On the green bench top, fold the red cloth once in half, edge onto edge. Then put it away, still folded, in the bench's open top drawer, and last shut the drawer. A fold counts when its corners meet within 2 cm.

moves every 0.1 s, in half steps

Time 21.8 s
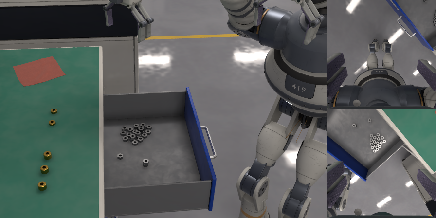C536 R479636526500600500421500561120e543592510 L574612481500600500421500561120e631582455

R500500500500500500460
R486504503500504500460
R463508504500508500460
R435516510500514500500
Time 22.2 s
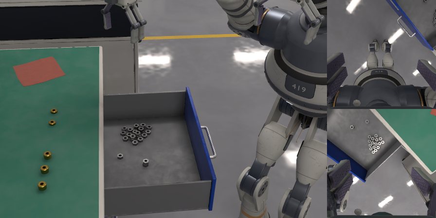C536 R474637526500600500423500564093e540593511 L574612481500600500421500561120e631582454

R412524513500520500460
R400530516500524502463
R396532516498526502500
R396534516495524508500e411546561
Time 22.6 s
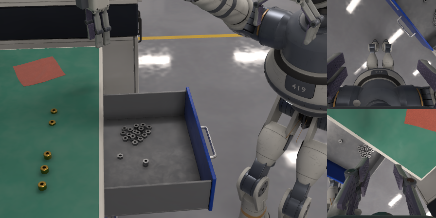C536 R455643529501600501435500576044e522599521 L574612481500600500421500561120e631582454

R396538518490522515500e426544561
R398542518486522523500e445540551
R400546516481520528500
R406546517481520530500
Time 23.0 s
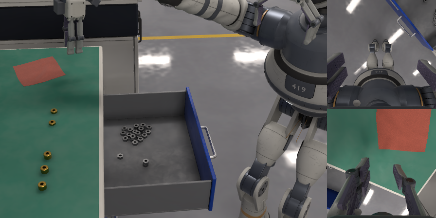C536 R435652533487599492447500585044e509608533 L574612481500600500421500561120e631582454

R414544516481520530500
R428542513483518524500
R441542510484512515500
R455538508485508507500
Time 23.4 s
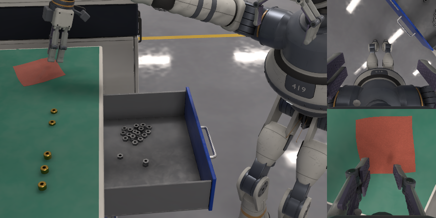C536 R422660535474595484456503590044e504614539 L574612481500600500421500561120e631582454

R467532507488506503500
R482520502492504501500
hold
R498502500498500502500
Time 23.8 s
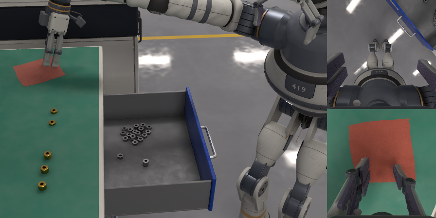C536 R418664536473594480458507590044e501619545 L574612481500600500421500561120e631582454

hold
hold
hold
R498504500
R498516500
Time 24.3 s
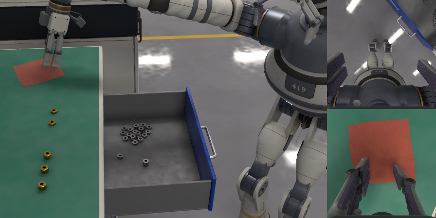C536 R418665536473594479458507590044e501618544 L574612481500600500421500561120e631582455

R500528500
R500526498
R500516498
R498510500
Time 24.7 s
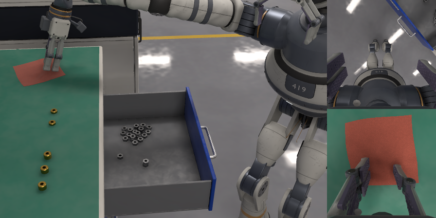C536 R418668536472594479458507590044e501619543 L575612481500600500421500561120e631582455

R500508500
R508508501503502494500
R516508500507506491500
R528506501510508485500
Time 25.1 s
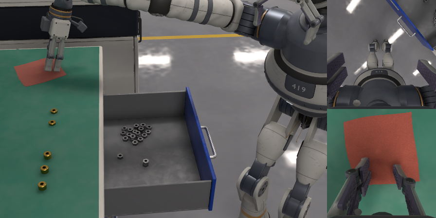C536 R420668536475595483460506592043e501619542 L574612481500600500421500561120e631582454

R540508500514510479500
R552508501517514476500
R564510500517518472500
R574508501515522469500
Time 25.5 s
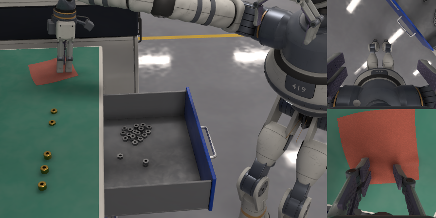C536 R430669536489599494470502595043e503618537 L574612481500600500421500561120e631582455

R576508502515522471500
R568504503510520481500
R558504502503516490500
R544502502500512496500
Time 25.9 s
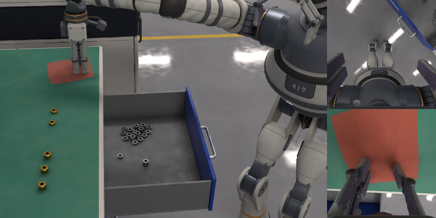C536 R443669536498600499483500599044e509614526 L574612481500600500421500561120e631582455

R530502501500508496500
R516502502502506496500
hold
hold
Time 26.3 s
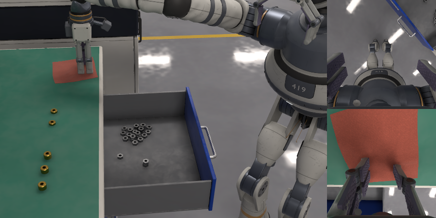C536 R445669536500600500486500599044e512612523 L574612481500600500421500561120e631582455

hold
R502488502500500500490
R495474508500498500490
R471472531496488500476
R448484559494480501500
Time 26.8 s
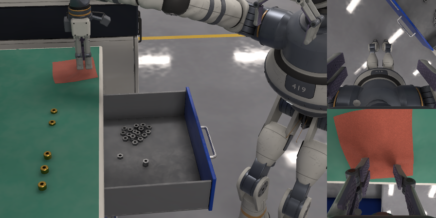C536 R444665538500600499483500599044e510611527 L575612480500600500421500561120e631582455

R443496567494478501500
R455500552496484504500
R473500527498490504500
hold
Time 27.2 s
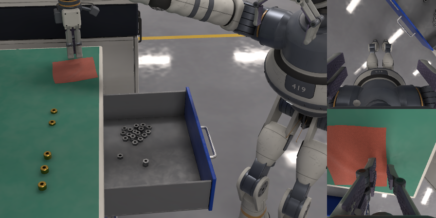C536 R435664548499600496472503596020e502616544 L574612481500600500421500561120e631582454

hold
hold
hold
hold
hold
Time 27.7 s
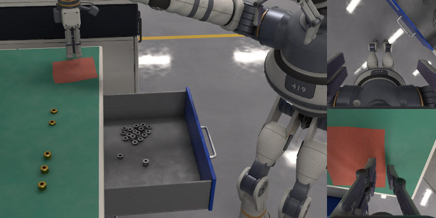C536 R435664549499600496472503596020e502616544 L574612481500600500421500561120e631582455

R494516499500498500500
R490528499500494500500
R492530499
R496520498
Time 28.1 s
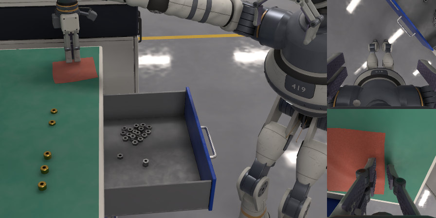C536 R433669548499600496469503595020e501618545 L574612481500600500421500561120e631582455

hold
R500504500
hold
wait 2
R500504502500500500480
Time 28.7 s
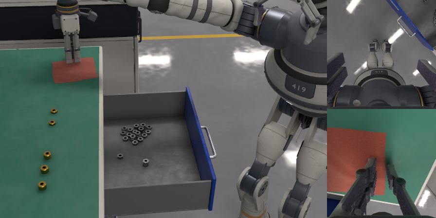C536 R433669548499600496469503595019e501618545 L574612481500600500421500561120e631582455

hold
hold
hold
hold
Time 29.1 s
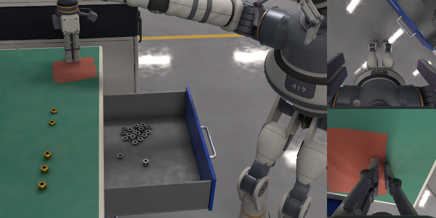C536 R433669548499600496469503595002e501618545 L574612481500600500421500561120e631582455

R498504500
hold
hold
R498506500
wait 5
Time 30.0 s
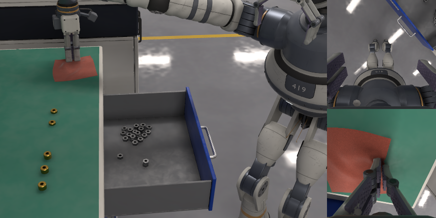C536 R433669548499600496469503595002e501619545 L575612481500600500421500561120e631582455

R501490494508500503500
R501476490518500506500
R504464480527500509500
R509464475535500510500
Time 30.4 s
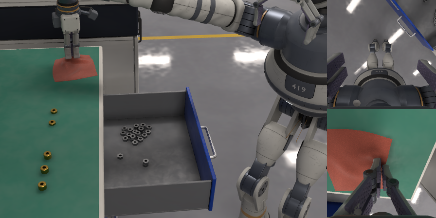C536 R434664546495599509469490595002e503616539 L574612481500600500421500561120e631582455

R509470467539498510500
R512478463541498508500
R512484459539498510500
R515490455539498512500
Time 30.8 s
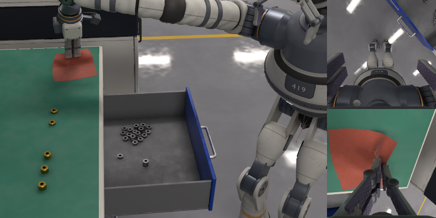C536 R436660538487593536469462587001e509617525 L574612481500600500421500561120e631582455

R515496451539498514500
R515504451537496512500
R515512451537496512500
R515518455537496514500
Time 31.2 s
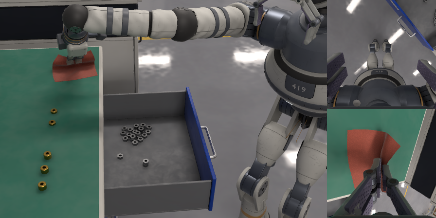C536 R439661528478579558472438573001e516623512 L574612481500600500421500561120e631582455

R512522459531498511500
R510522465521498508500
R507520475514498505500
R506516480510498503500
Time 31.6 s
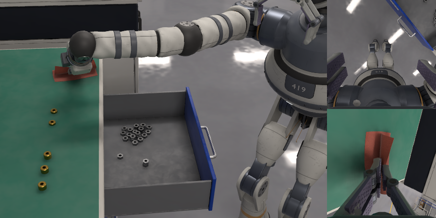C536 R441665522473568568475427563001e519631506 L574612481500600500421500561120e631582455

hold
hold
hold
hold
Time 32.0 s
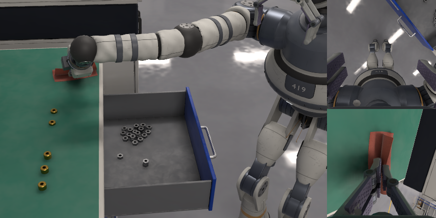C536 R441666521473567569475426562001e519632506 L574612481500600500421500561120e631582455

hold
hold
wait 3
R500500500500500502518
hold
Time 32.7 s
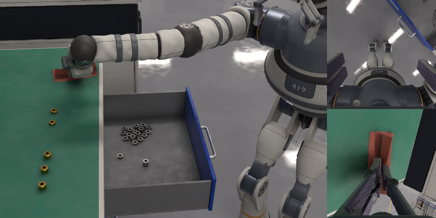C536 R441666521473567569475426562001e520632506 L574612481500600500421500561120e631582455

hold
hold
hold
hold
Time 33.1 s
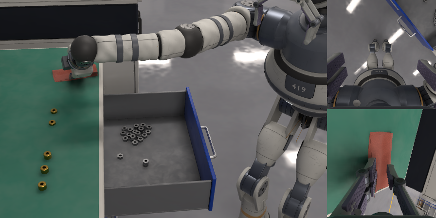C536 R441666521472567569475426562019e520632506 L574612481500600500421500561120e631582455

R502500498
R503490494492500497500
R505480490485500492500
R503472492475500489500
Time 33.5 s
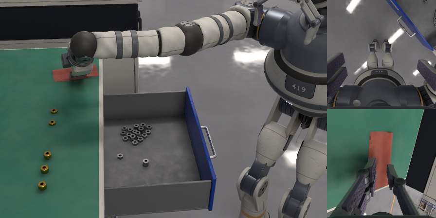C536 R442664520474571566474429566019e520630506 L574612481500600500421500561120e631582455

R500472498467500487500
R497474508463500486500
R500500500500500500500
hold
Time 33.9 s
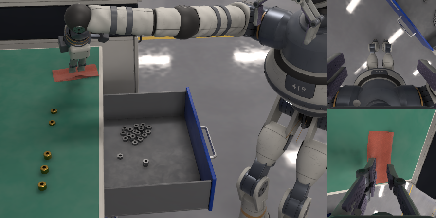C536 R442660521479582553470443576019e517622510 L574612481500600500421500561120e631581454

hold
hold
hold
hold
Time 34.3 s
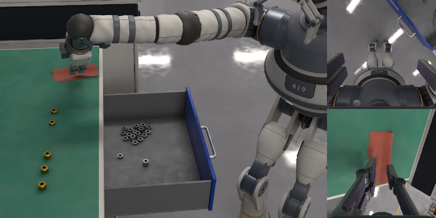C536 R442661520477579557471438573019e518625509 L574612481500600500421500561120e631582455

hold
Re500486504
Re499476508
R500500500e497470512
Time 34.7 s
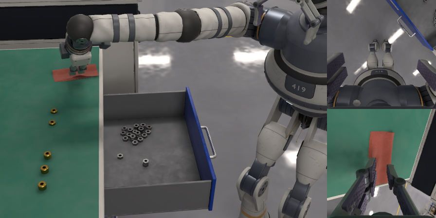C536 R442661520477579557471438573019e518622510 L574612481500600500421500561120e631582455

Re495472514
Re495474514
Re494478518 Le500498502
Re494480520
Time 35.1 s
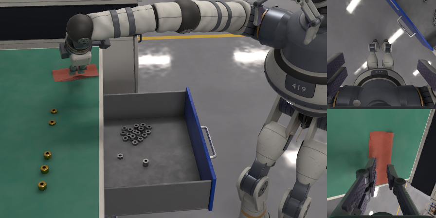C536 R442661520477579557471438573019e517617513 L574612481500600500421500561120e631581455

Re492482519
Re490484519
Re490486521
hold
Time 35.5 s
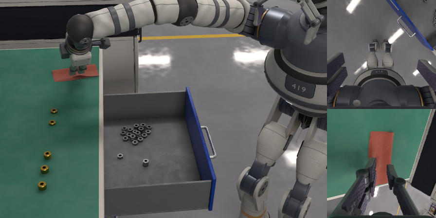C536 R442661520477579557471438573019e515614517 L574612481500600500421500561120e631581455

hold
hold
R499502506492500497500 L499500494
R497502512485500492500 L499500486
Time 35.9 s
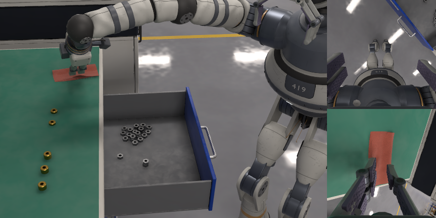C536 R442661520477580556471439574019e515613518 L574612480500600500421500562120e631581455

R492502521475500489500 L498500480
R489502527467500489500 L496500476
R489504529463498488500 L496500476
R489502529463498486500 L498500480
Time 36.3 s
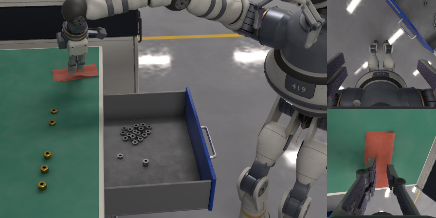C536 R440662525484591538466458584019e512607527 L574612476500600500421500561120e631582453

R489502529463500486500 L500500484
R489502531463500486500 L499500490
R489502529465500488500 L498500496
R491502529465500488500
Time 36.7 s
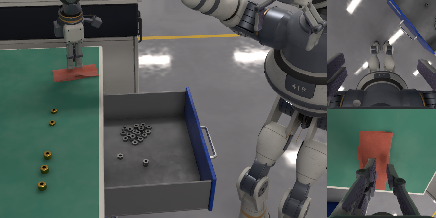C536 R438662531492599514463484592019e507605540 L574612473500600500421500561120e631583452

R492502523471500489500
R492502517479498492500 L500500500
hold
R500500504496500498500
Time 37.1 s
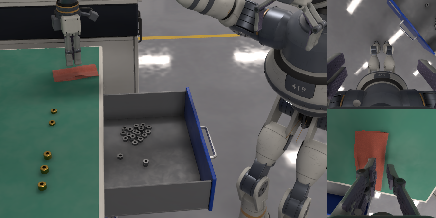C536 R436663535498600498462501593019e504609548 L573612473500600500421500561120e631583452

hold
hold
hold
R500510500502506500500
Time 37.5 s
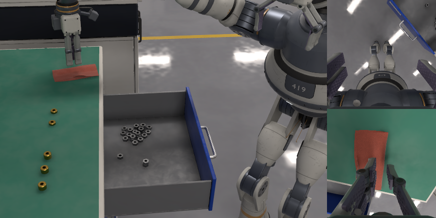C536 R437662535499600498463501593019e504609548 L573612473500600500421500561120e631583452

R502522500502510498500
R502530500502512498500
R502532502502510498500
R502524500
